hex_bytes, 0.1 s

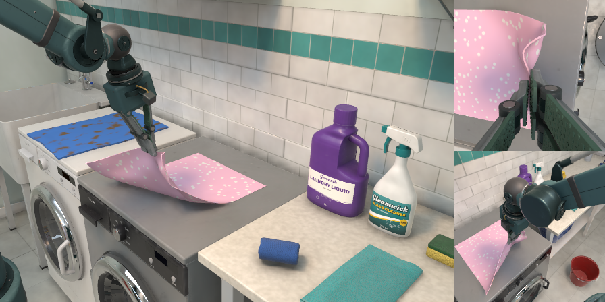R -215 458 1067, 19 97 17, -70 25 -67, 1. Camera 1512, 0 41 91, 100 0 0

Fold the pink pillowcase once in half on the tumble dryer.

7F86E183785E803807FFF
